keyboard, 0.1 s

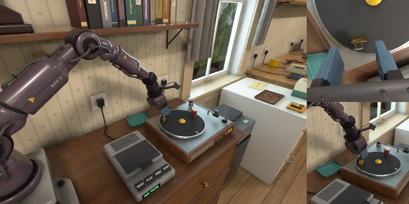R 45 414 655, 35 93 13, 36 0 -93, 52. Camera 552, 0 49 87, 100 0 0

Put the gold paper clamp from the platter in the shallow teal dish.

> d5 f10 w2
